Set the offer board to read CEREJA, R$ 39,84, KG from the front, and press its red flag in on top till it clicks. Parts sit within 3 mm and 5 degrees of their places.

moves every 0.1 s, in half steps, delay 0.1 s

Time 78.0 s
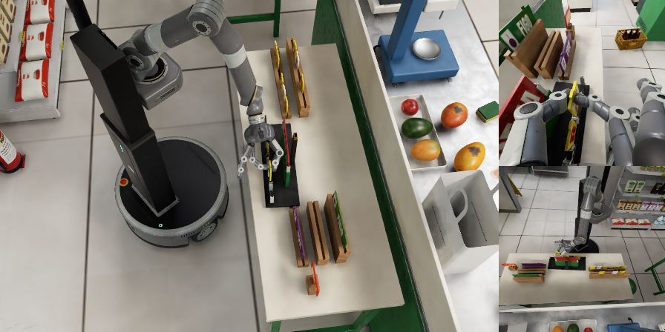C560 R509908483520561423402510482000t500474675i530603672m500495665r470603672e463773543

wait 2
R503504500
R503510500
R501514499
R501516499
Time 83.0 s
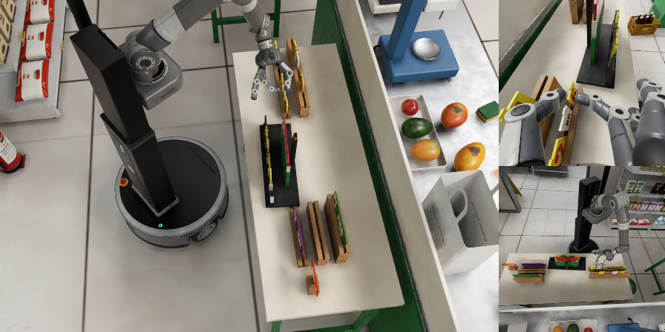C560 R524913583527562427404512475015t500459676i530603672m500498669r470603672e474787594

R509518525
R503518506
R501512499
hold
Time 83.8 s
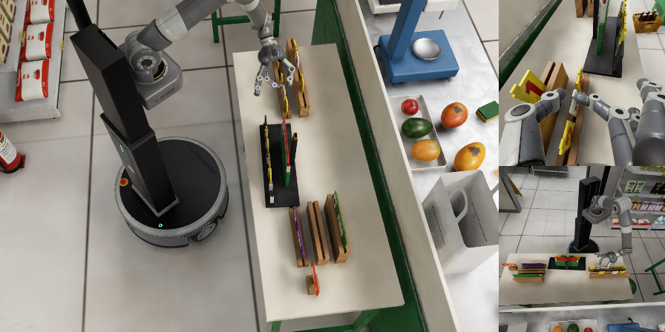C560 R525919588528563427404513474015t500459676i530603672m500498669r470603672e476791597

R500540497
R503536500
R504524501
R504516501
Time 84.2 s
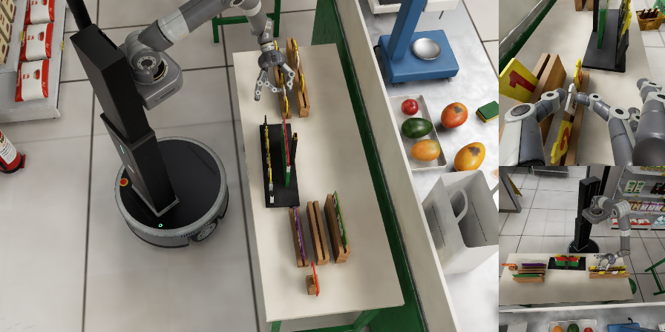C560 R526926588528563427404513474015t500459676i530603672m500498669r470603672e479797598

hold
hold
hold
Rt500512500m500493495
Rt500513500m500490493
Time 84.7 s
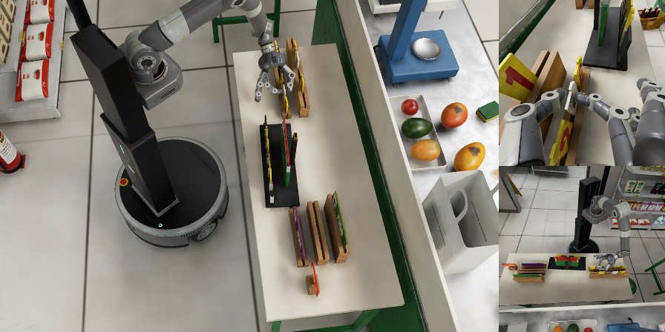C560 R526927588529563428404514474015t500459676i530603672m500498669r470603672e479798598

Rt500519496m500490493
Rt500519495m500492493
Rt500521493m500490492
Rt500521492
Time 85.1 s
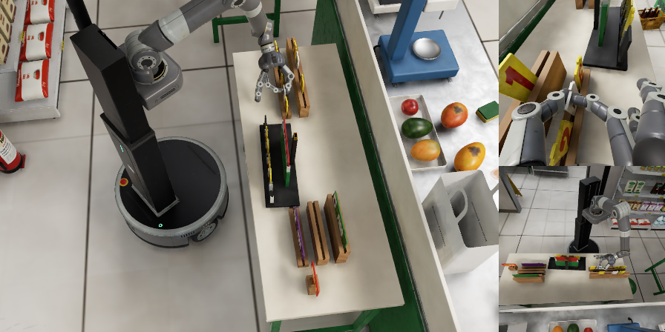C560 R526927588529563428404514474000t500471675i530603672m500493664r470603672e479798598

Rt500522490
hold
hold
R499478499t500521491
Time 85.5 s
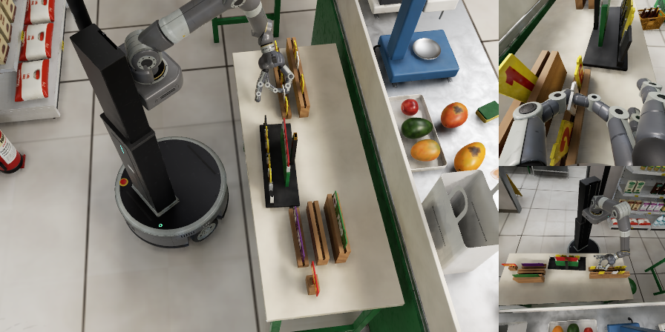C560 R526927588529563428404514474000t500473674i530603672m500495664r470603672e479798598

R496456499
R487438496e477448481
R473430488e470438477
R459434464500502500500e462432470
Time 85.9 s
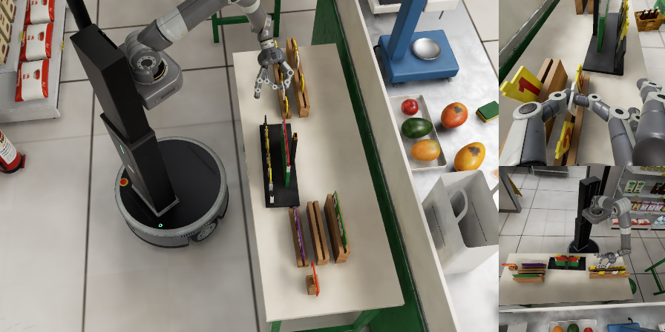C560 R524917587529563428405514474000t500473674i530603672m500495664r470603672e474787594

R449444441e458432463
R444456422499502501500e461440457
R447468414500504503500e465448456
R452476408e468456456
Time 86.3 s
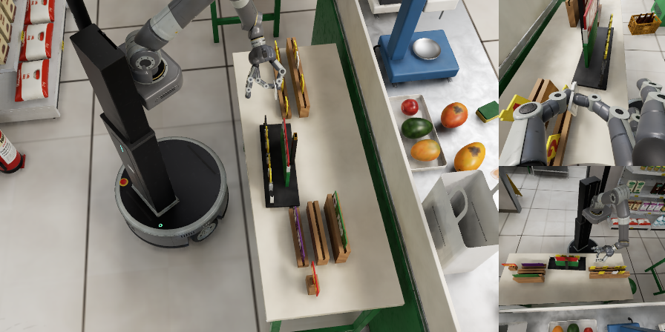C560 R513905573528563428404514474000t500474674i530603672m500495665r470603672e465773585

R455480405499504501500e471464456
R459486401e472470454
R463490399499504501500e475474454
R465492400e478478454
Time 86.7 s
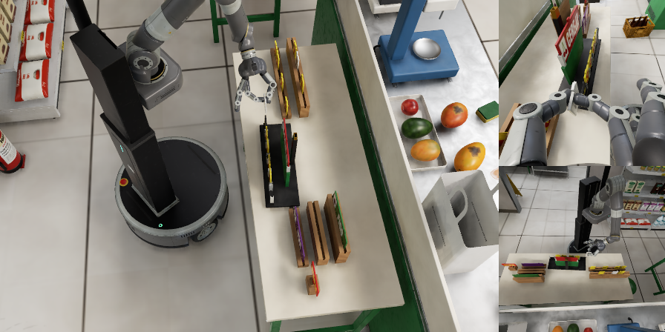C560 R503902551526563427404513476000t500474674i530603672m500495665r470603672e459766574

R468494398499504501500e478480454
R472496396e480484451
R475496396
R477498396501502501500
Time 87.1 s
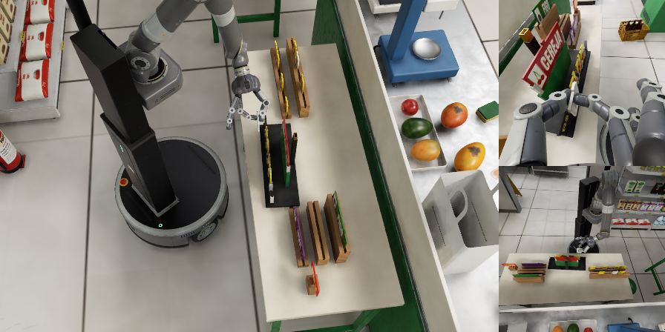C560 R497901528524563426403512478000t500474674i530603672m500495665r470603672e454762564

R483500396500504503500
R489502393
R494504393500502500500e491504442
R499504394500502500500e493508441
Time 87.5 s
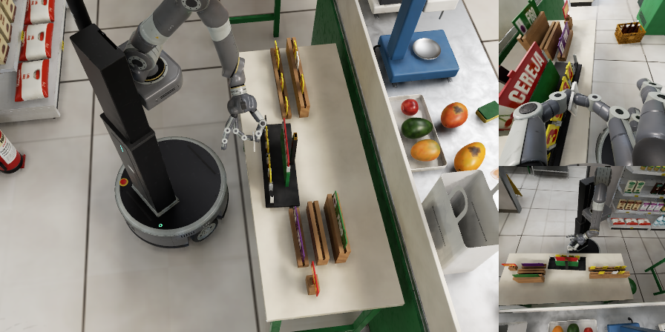C560 R494901505522564426402510481000t500474674i530603672m500495665r470603672e452762552

R507504394e496512446
R521504396500502500500e500516450
R531506400e506520453
R544508413e513526460
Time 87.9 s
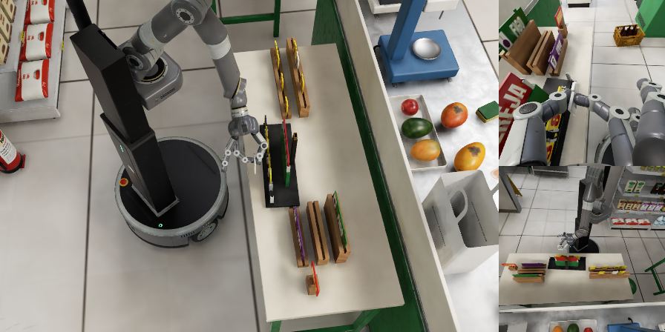C560 R496902481520564426402510482000t500474674i530603672m500495665r470603672e452765541

R555510428e520530467
R557512455e525530477
R552516477
R531520494
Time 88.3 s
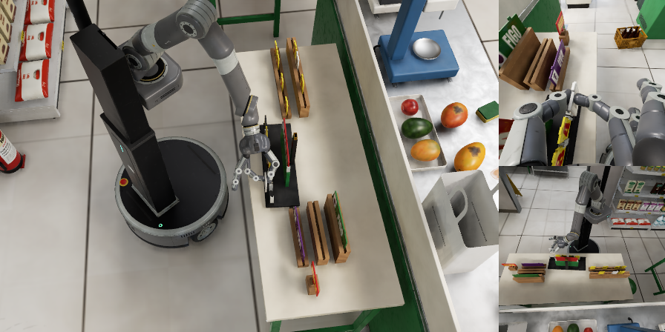C560 R508905467520564426402510483000t500474674i530603672m500495665r470603672e457772535

R510520501
hold
hold
R501500501
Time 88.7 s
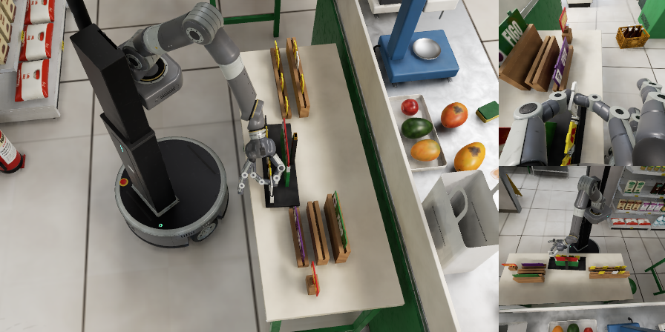C560 R510908467520564426402510482000t500474674i530603672m500495665r470603672e459774535

hold
R500500500
hold
R501502501
R503504503497500500500
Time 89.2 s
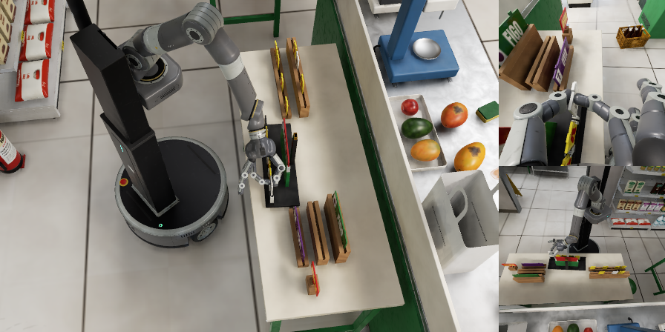C560 R510908467520564426402510482000t500474674i530603672m500495665r470603672e460774535

R503510503
R501514501
R500522500
R500530500
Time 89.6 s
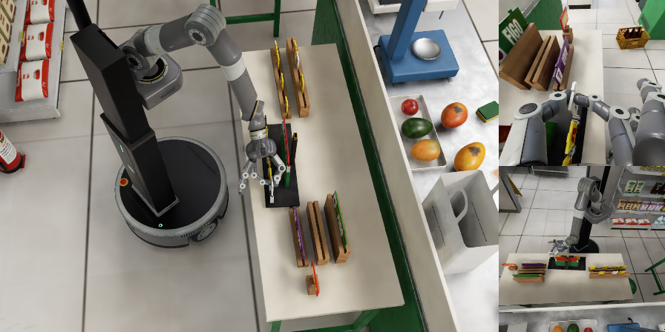C560 R511911467520563425402510482000t500474674i530603672m500495665r470603672e462777534

R500534500
R500534500
R499528501
R499520501
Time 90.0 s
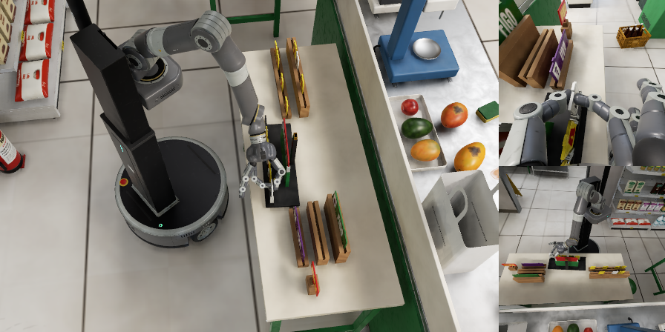C560 R511918467520563425402510482000t500474674i530603672m500495665r470603672e466782532

R500514500
R500510500
Re498504493
R499502501
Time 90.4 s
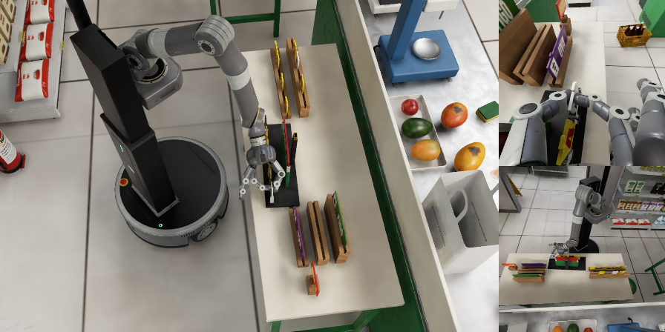C560 R511921467520563425402510482000t500474674i530603672m500495665r470603672e467784531

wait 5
R500500503
hold
hold
Rt500487500m500503503
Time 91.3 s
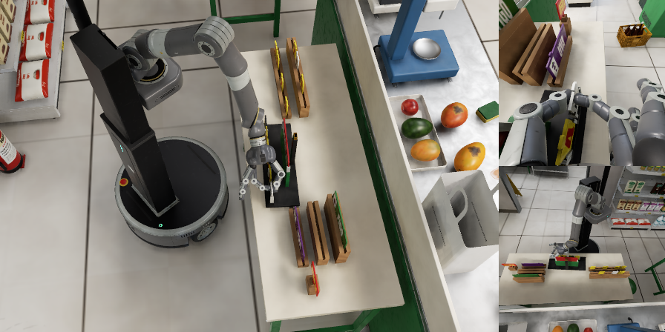C560 R511922467520563425402510482000t500474674i530603672m500496665r470603672e467785531

Rm500504504
Rt500487500m500505504
Rt500488500
R500498500500502500500t500495501m500500501
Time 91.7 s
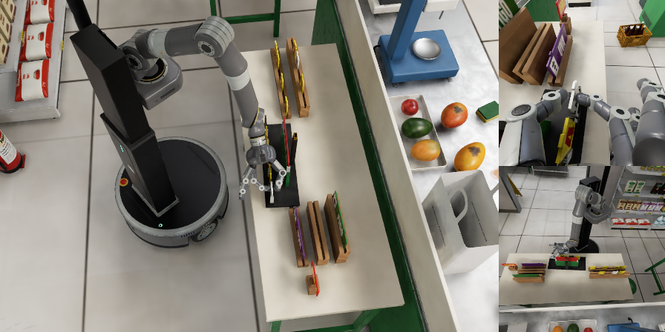C560 R511922468520563425402510482015t500461674i530603672m500500669r470603672e467784531

Rt500499501
Rt500502502m500498499
Rt500504502
Rt500502501
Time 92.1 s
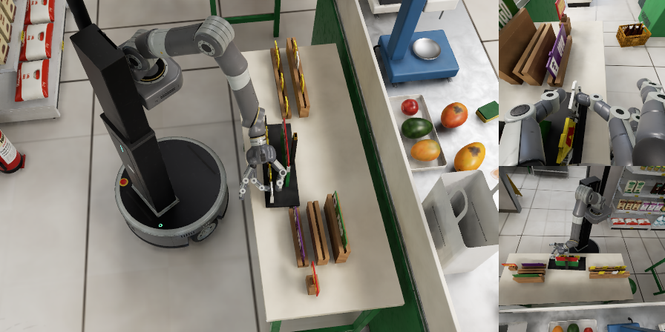C560 R511921468520563425402510483015t500460676i530603672m500498668r470603672e467784532

Rt500499500
Rm500500501
hold
R499496499
R497480500
R496462499
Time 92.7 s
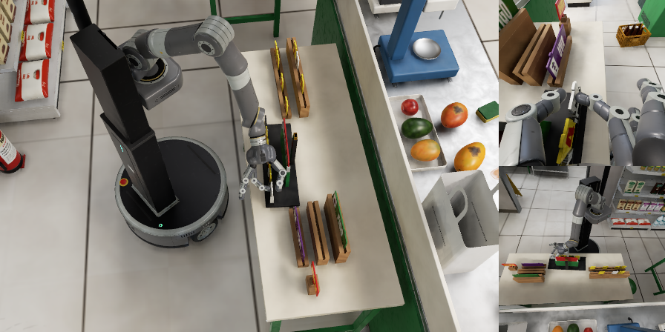C560 R511920468520563425402510483015t500459676i530603672m500498669r470603672e466783532

R498456493
R502460483
R512472459500500500500
R524482434499498499500e489506473
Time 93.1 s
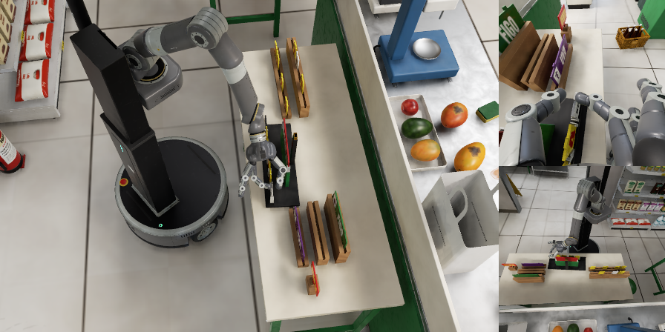C560 R512911463520563425402510483015t500459676i530603672m500498669r470603672e462777533

R532492417497498500500e496520463
R536496407496498499500e503530462
R537498406494496497500e505534460
R536498404494494497500e505538460
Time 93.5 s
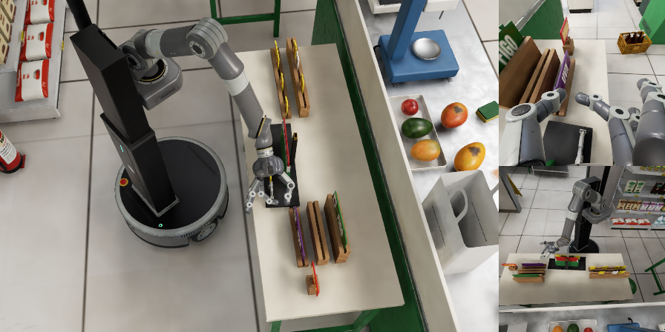C560 R519910443521560423402510481015t500459676i530603672m500498669r470603672e462784525

R536496401493494499500e506540462
R537494403493496499500e506542462
R538492404494496497500
R537490406493494496500
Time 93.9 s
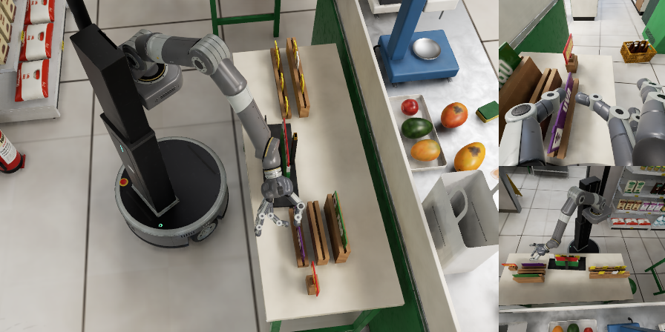C560 R528909421524557421403510478015t500459676i530603672m500498669r470603672e464793517

R534488403491494497500
R536486404493496499500
R537486406494496497500
R537486406494496497500e499564463
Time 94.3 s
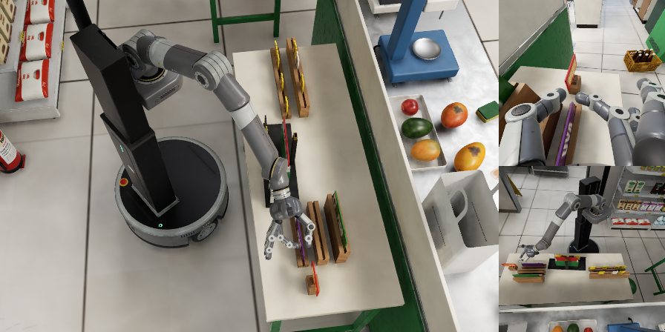C560 R536906400527553419404510474015t500459676i530603672m500498669r470603672e466805510

R534488409496496499500
R532490417
R528498436
R521508451
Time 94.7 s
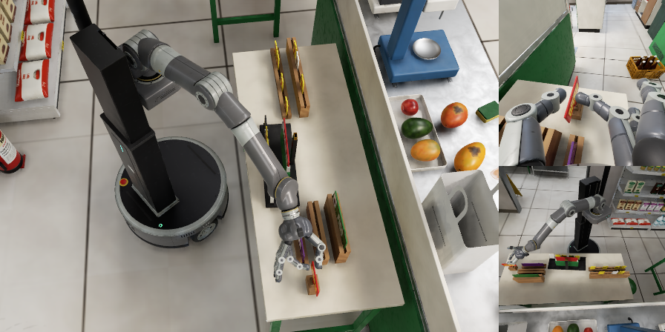C560 R543905382528551419404509473015t500459676i530603672m500498669r470603672e465821502

R511514471
R504518493
R501510501
R501504501
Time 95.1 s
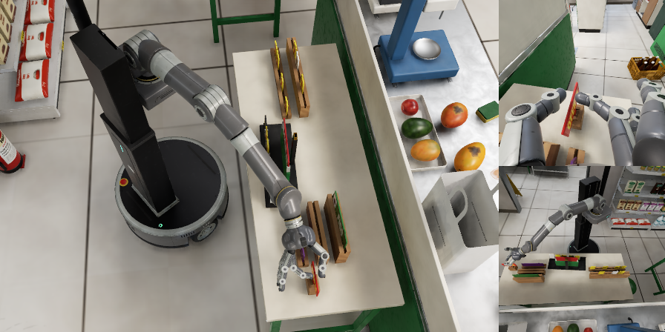C560 R544908379529551419404510472015t500459676i530603672m500498669r470603672e464828499

hold
hold
R500518503500498500500
R500534503
